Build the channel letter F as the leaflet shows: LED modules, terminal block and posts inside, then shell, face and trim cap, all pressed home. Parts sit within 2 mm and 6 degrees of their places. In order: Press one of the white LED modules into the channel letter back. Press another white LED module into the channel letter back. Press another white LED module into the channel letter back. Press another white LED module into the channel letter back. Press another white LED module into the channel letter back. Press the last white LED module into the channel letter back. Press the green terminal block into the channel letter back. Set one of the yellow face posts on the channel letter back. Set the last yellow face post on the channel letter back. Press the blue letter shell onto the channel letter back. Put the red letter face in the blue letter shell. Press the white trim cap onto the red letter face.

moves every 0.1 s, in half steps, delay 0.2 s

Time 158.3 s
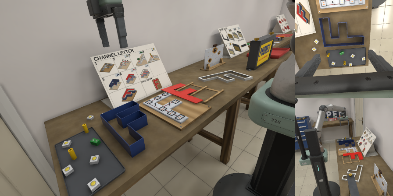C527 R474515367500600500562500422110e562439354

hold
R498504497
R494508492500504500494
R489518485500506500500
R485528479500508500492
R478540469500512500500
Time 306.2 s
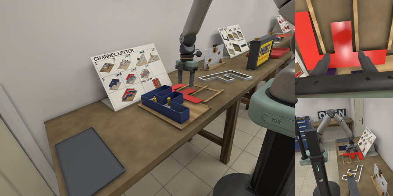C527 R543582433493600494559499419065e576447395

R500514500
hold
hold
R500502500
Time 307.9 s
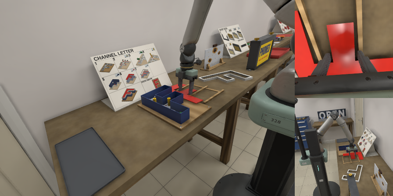C527 R543592433493600496558500418062e573453401

hold
R500500500500498500460
R500500500500498500460
R500500500500500500460
R500500500500500500490
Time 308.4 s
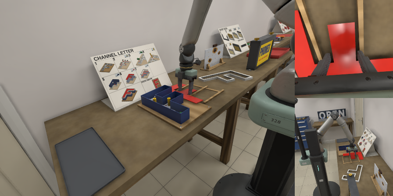C527 R542592433494600495558500419054e572454401

R500500500500500500490
R500500500500500500490
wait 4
R500494500
R503486500
R503476500
R504468502
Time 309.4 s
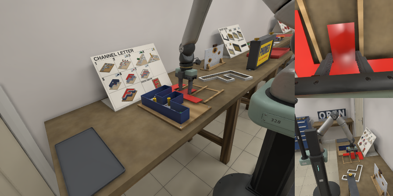C527 R542591433494600495559500419052e572454401

R504458505
R504448505
R504440502
R500438497
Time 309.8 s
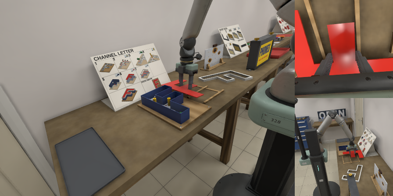C527 R543583434494600495559500419052e575449397

R486450478500498497500
R471468460502496496500
R461486449504496495500
R459496448505498496500
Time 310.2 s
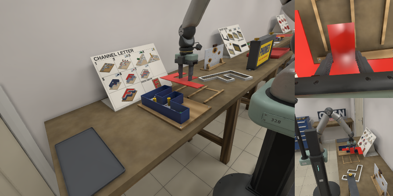C527 R542572431495600495559499420052e578443389

R459502448503498498500
R459502448502496496500
R458500449502496496500
R457500447503498498500
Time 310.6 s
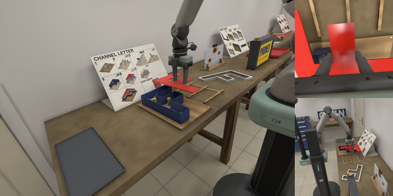C527 R533571419498600498561500421052e573441381

R458500446502498499500
R459502448
R461506454
R468512459
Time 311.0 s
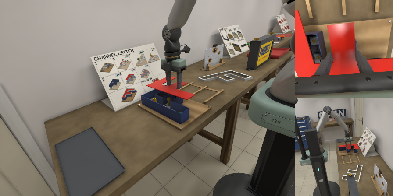C527 R523571407501600500563500422052e568441375

R477518472
R485520483
R494518492
R500514497
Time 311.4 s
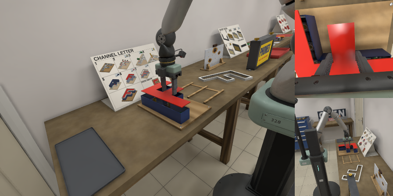C527 R517575399501600500563499422052e563442372

R500506500
hold
hold
hold
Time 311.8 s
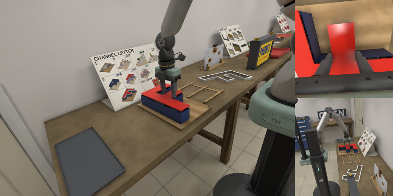C527 R516577399501600500563499422052e560444373

R500500500
R500502500
R498502501
R498502501
R498502501501502502500
R500502500
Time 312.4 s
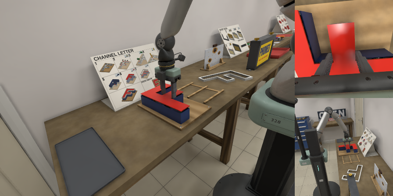C527 R516577399501600500563499422052e560444373

hold
R500500500
hold
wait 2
R499500498
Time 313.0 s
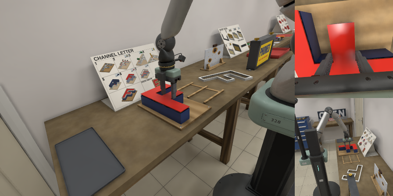C527 R516578399500600500562500422052e560444373

R499502498502498499500
R498502501
R498502501500500500500
R500502500
R500502500
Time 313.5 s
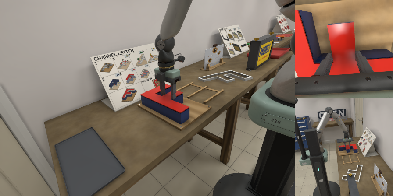C527 R516579399501600501563500422052e559445372

R500502500
R500502500
R500502500
hold
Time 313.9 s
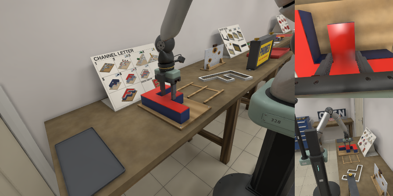C527 R516579399501600500562500422052e559445373

R500502500
R500504500
hold
R500506500
R500508500
R500500500
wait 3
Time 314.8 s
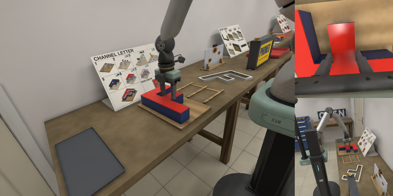C527 R516579399501600500562500422052e559445373

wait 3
R500498500
hold
R503498500
hold
R500502500
R498504501
R500504500
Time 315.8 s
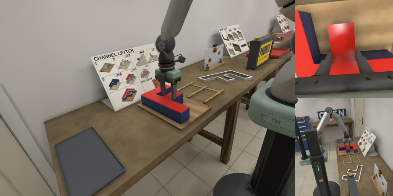C527 R516579399500600500562500422052e559445373

R500506500
R500508500
R500510500
R500512500
R500514500
hold
R498500501
R500500500
hold
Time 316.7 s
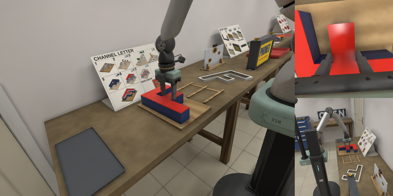C527 R516579399500600500563500422052e558445373

hold
hold
hold
R500500500500500500518
hold
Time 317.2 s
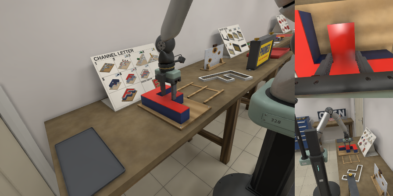C527 R516579399500600501562500422052e559445373

hold
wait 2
R500494500
R501486502
R508476507
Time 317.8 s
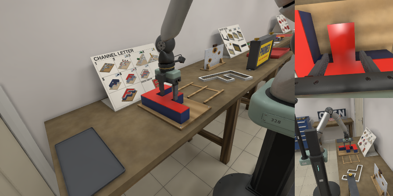C527 R516579399500600500562500422070e559445373

R515472514
R527474527500508500500
R537480540500518500500
R544486547500526500500
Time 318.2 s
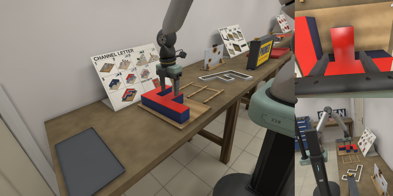C527 R519574401500600501562500421070e562442372

R548494549500532500500
R551498552500534500500
R552500551500534500500
R553500553500534500500
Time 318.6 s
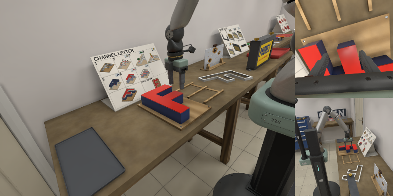C527 R527572410500600500546500411070e568440374

R551500552500534500500
R551500552500534500500
R551498552500534500503
R551498552500534500500
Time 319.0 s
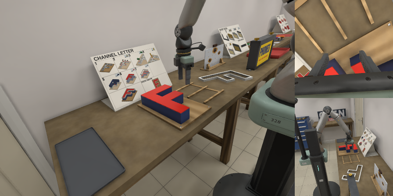C527 R540571423500600500518500402070e572440378

R551500552500534500500
R552500551500534500500
R554500550500534500500
R554500547502532499500
